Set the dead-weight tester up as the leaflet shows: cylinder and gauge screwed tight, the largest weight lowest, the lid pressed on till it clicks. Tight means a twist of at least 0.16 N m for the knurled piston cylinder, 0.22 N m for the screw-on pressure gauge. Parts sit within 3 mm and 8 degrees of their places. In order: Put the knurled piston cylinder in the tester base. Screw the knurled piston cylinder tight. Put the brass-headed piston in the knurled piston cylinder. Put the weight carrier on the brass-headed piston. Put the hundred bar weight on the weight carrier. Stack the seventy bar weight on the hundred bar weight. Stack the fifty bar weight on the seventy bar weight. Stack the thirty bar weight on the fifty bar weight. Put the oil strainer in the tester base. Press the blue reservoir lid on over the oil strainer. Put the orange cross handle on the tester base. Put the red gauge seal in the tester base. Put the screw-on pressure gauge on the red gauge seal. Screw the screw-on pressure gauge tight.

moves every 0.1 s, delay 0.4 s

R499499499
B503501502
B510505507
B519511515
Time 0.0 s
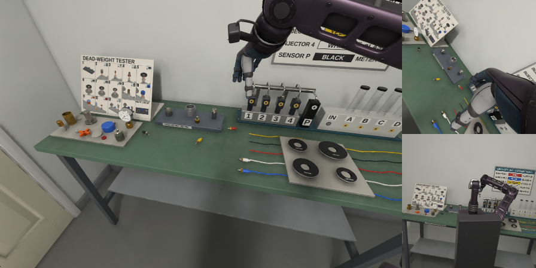C539 R527547350500600500488500599081t513490603i518589604m503589605r489590602l476588586e584521291 E493540

B529517523
B538523530
B545527535
B551531540
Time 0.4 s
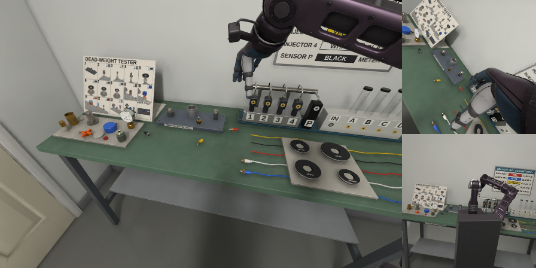C539 R527546351500600500488500599081t513490603i518589604m503589605r489590602l476588586e584521291 E493540

B555534543
B559536546
B559536547
B559536547
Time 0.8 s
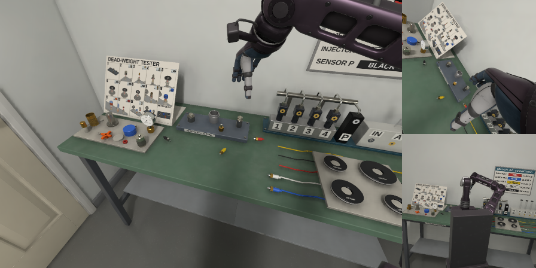C539 R527547350500600500488500599081t513490603i518589604m503589605r489590602l476588586e586521287 E493540

B558536545
B554533542
B548529538
R500499497 B540524533
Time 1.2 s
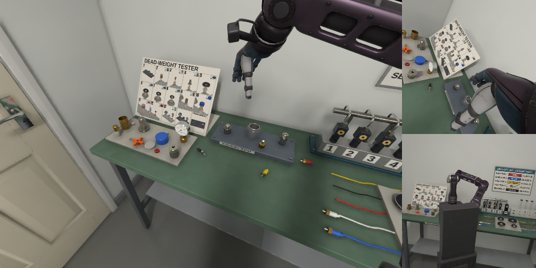C539 R527547350500600500488500599081t513490603i518589604m503589605r489590602l476588586e587521286 E493540

B533519526
B524514519
B515509511
hold
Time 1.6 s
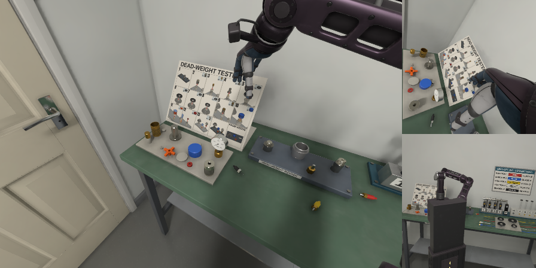C539 R528547350500600500488500599081t513490603i518589604m503589605r489590602l476588586e587521286 E493540

hold
hold
hold
hold
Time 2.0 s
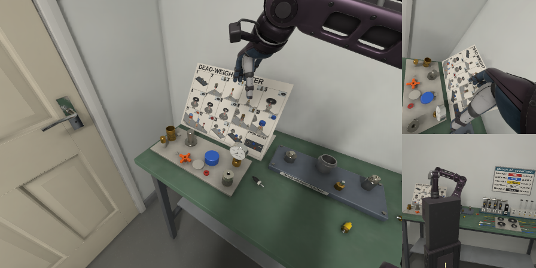C539 R528547350500600500488500599081t513490603i518589604m503589605r489590602l476588586e586521289 E493540

hold
hold
hold
hold
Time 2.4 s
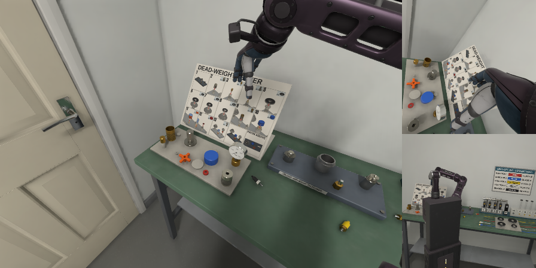C539 R528547350500600500488500599081t513490603i518589604m503589605r489590602l476588586e584521291 E493540

Rr500497501
Ri501500500m501500500r500480500l501490505
Ri502500500r501451484l504464503
Rm502500500r502450462l506447484
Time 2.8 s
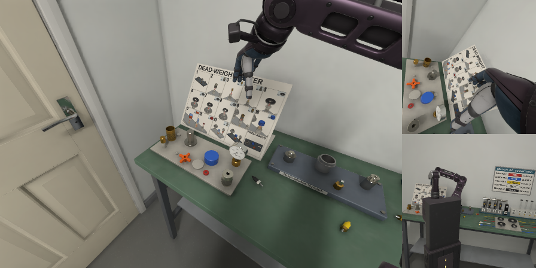C539 R528547350500600500488500599081t513490603i518589604m503589605r489590602l476588586e584521291 E493540

Rr502468457l505458461
Rr501491473l502482463
Rl501498481
Rr500500498l500501494
R499504498t500508501i500490501m500492500r500501496l500501497
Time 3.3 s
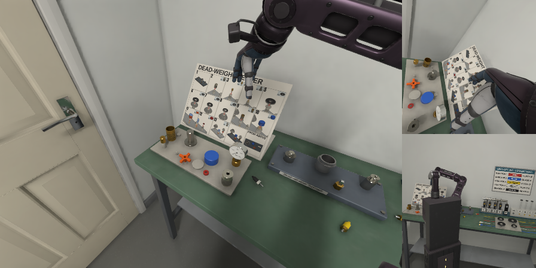C539 R528547350500600500488500599081t513490603i519589604m504589605r490542586l480550588e584521291 E493540

R498519494500497500500t500512501i500485501m500488500l500501498e507502495
R497535489500495500500t500514501i500487500m500488500e512502491
R496548485500493500500t500505500i500496500m500494500e515507491
R495555483500492500500t500505500i500498500m500495500e516516496
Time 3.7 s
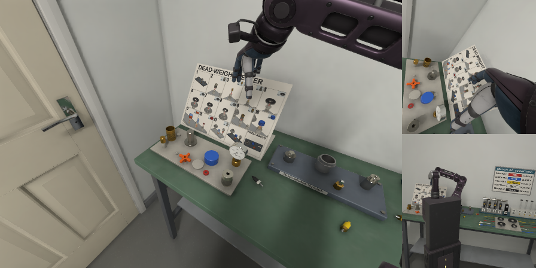C539 R528547350500600500488500599081t513489603i520589604m505589605r491533559l482532552e584521291 E493540

R496558483500491500500t500507500i500496500e516523499
R496557484500491500500t500502500i500499500m500499500e515528502
R495558484500490500500t500511500i500495500m500494500r500500499
R494557483500490500500t500499500i500501500m500499500
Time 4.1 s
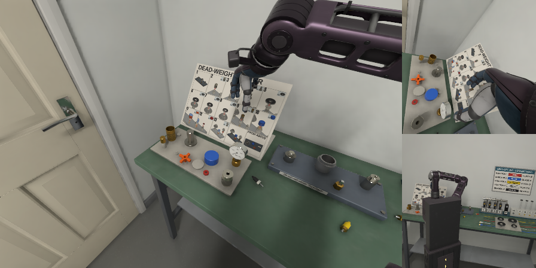C539 R527558347500600500482500598060t513503605i520574605m505577605r491534556l482533550e588522288 E493540

R495553482500490500500
R496547483500491500500
R497539487500493501500
R498530492500496501500
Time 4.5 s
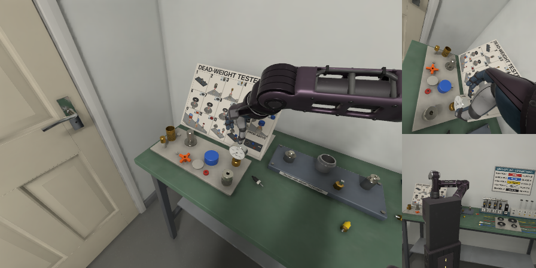C539 R525581341501600500470500596052t513508605i520572605m505573605r491534556l482533550e593532289 E493540

R498516496500498500500
R498507499
R499501500
hold
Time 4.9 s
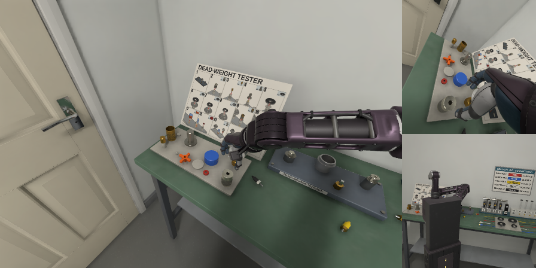C539 R524600335500600500459500591054t513507605i520573605m505573605r491534555l482533550e596542290 E493540

hold
hold
hold
hold
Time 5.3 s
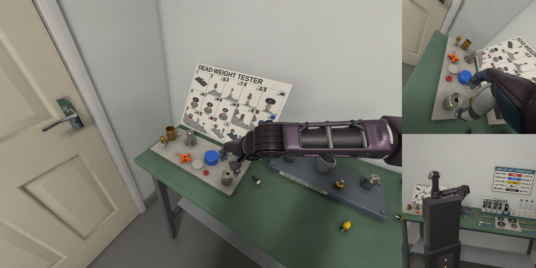C539 R524604335500600500457500591054t513506605i520573605m505573605r491534555l482533550e596544291 E493540

hold
R498499498
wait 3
R498509499
R497519498e496506505
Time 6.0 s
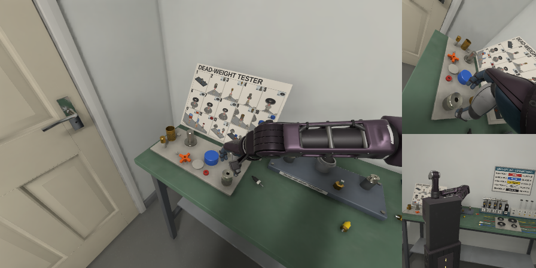C539 R524604334500600500458500591054t513506605i520573605m505573605r491534555l482533550e596544291 E493540

R497525498
R498523499
R499520499
R499514499
R499508499
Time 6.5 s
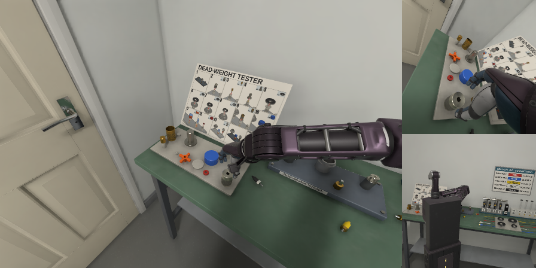C539 R523608334500600500458500591054t513506605i520573605m505573605r491534555l482533550e595546292 E493540

hold
hold
R499499499t500505500i500494500m500494500
Rt500511500i500488500m500488500
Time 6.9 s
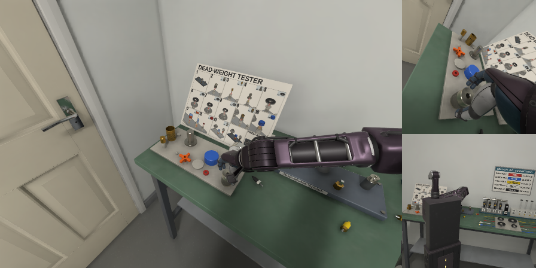C539 R523616334500600500458500591054t513506605i520573605m505573605r491534555l482533550e594549293 E493540

Rt500511500i500488500m500488500
Rt500511500i500490500m500489500
Rt500503500m500497500
Rt500499500i500499500
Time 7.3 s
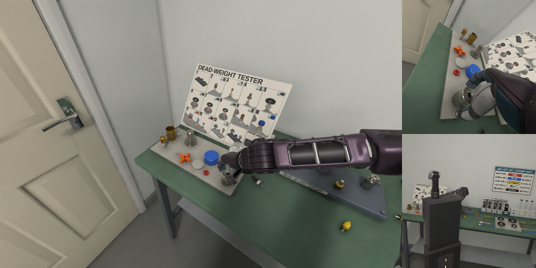C539 R523616334500600500458500591048t513509605i520569605m505570605r491534555l482533550e594550294 E493540

Rt500508498i500496499m500495498l500500499
Rt501516496i499493498m500491497r500500497l500500498
Rt502521494i499490497m499489496l501500498
Rl501500498
Rt501520494i499489497m499488496r500500498l501501498
Rr500500498
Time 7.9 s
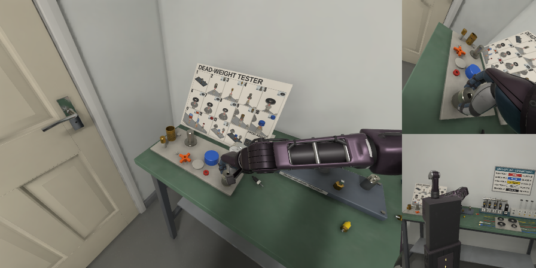C539 R523616334500600500458500591030t513518605i520560605m506561606r491534555l482533550e594550293 E493540

Rr500500498l500500498
hold
Rr500500498l500500498
hold
R499498499
R499496499m500488496r500501498l500501499
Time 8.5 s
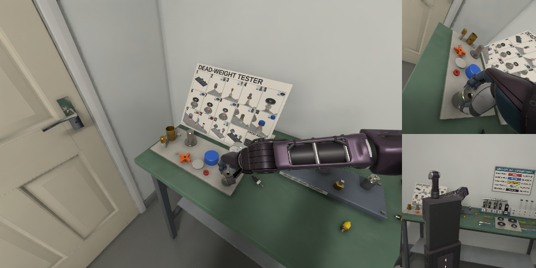C539 R523616334500600500458500591028t513519604i520559605m505560605r492534550l482533546e594550293 E493540

R500492500
R500488500
R501478500
R504464501
R508452503e509477485
R513447504e510475481
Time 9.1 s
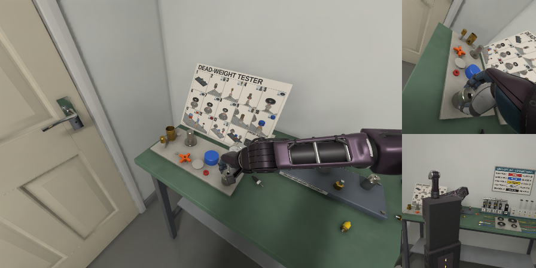C539 R523615334500600500458500591028t513519604i520559605m505560605r492535548l482534544e594549293 E493540

R521451507
R532460511
R542473515
R548487518
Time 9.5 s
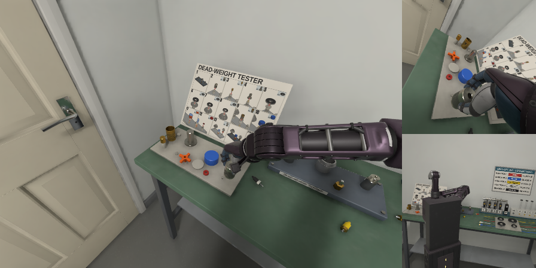C539 R525604335500600500458500591028t513519604i520558605m505560605r492535547l482535543e597544290 E493540

R551495519
R551499519
R550500519
R549503519
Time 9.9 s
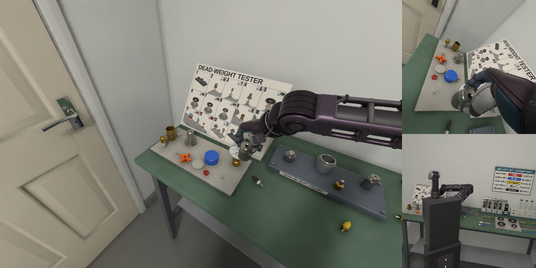C539 R537588339500600500458500591028t513519604i520558605m505560605r492535547l482535543e603540281 E493540

R549508519e505506492
R548514519
R545517517
R540519514
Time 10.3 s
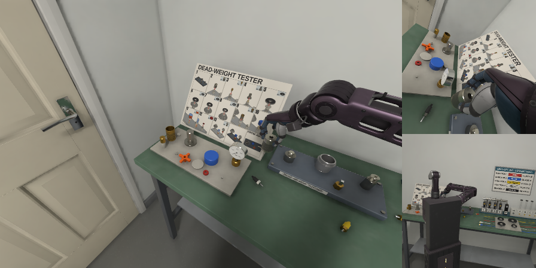C539 R556588347500600500458500591028t513519604i520558605m505560605r492535547l482535543e608546273 E493540

R530518511
R519518507
R509515503
R503509500
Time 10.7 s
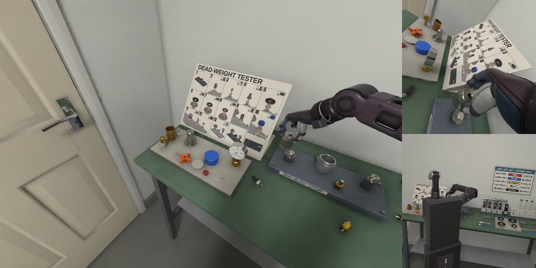C539 R576593354500600500457500591028t513519604i520558605m505560605r492535547l482535543e609548272 E493540

hold
hold
R498498499
hold
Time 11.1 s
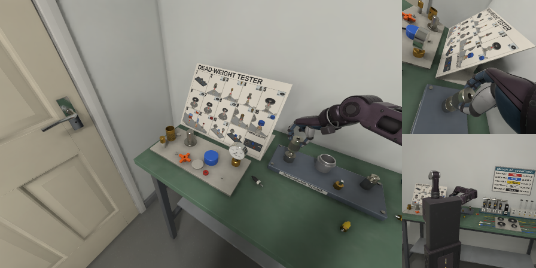C539 R585600358500600500457500590028t513519604i520558605m505560605r492535547l482535543e609551273 E493540

hold
hold
R497500498500500499500
R495501497501500497500
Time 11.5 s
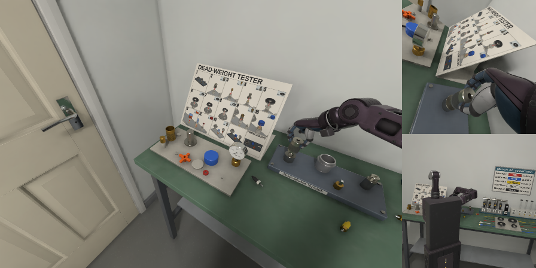C539 R585601358500600500458500591028t513519604i520558605m505560605r492535547l482535543e609551273 E493540

R495503497
R497504497
R499505498
R499505498
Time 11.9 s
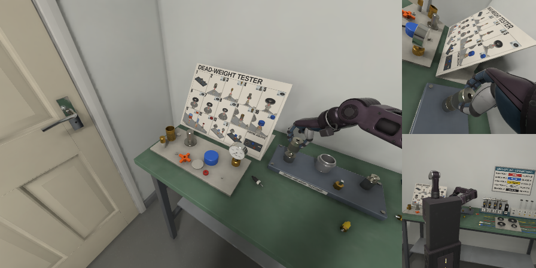C539 R585602358501600500458500591028t513519604i520558605m505560605r492535547l482535543e609551273 E493540

R498504499
R498503499
hold
R498498498
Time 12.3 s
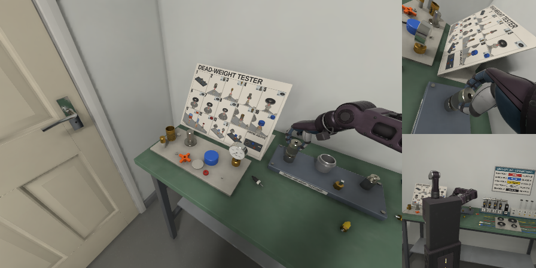C539 R584604357503600501458500591028t513519604i520558605m505560605r492535547l482535543e609552273 E493540

hold
hold
hold
hold
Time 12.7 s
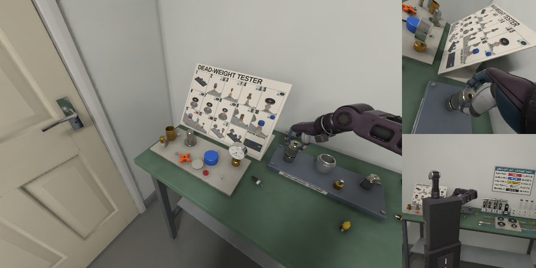C539 R584605357503600501458500591028t512518604i520558605m505560605r492535547l482535543e609552273 E493540

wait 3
R498499499
hold
hold
R498499498500506500500
R498499498500511500500
R498499498500514500500t503521494i498489497m501488496r500501499l500501499
R498499499500515500500
R498499499500516500500
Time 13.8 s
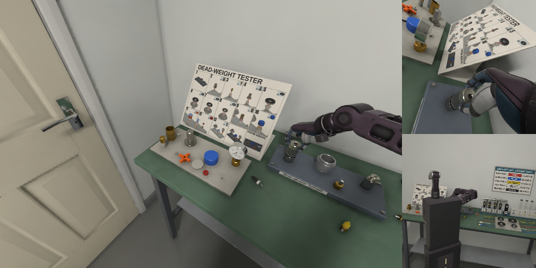C539 R584605357503600501458500591028t512518604i520558605m505560605r492535547l482535543e609552273 E493540

R498499499500516499500
R498499499500515499500
R498499498500515500500t506521494i498490498m499488496
R498499498500515500500
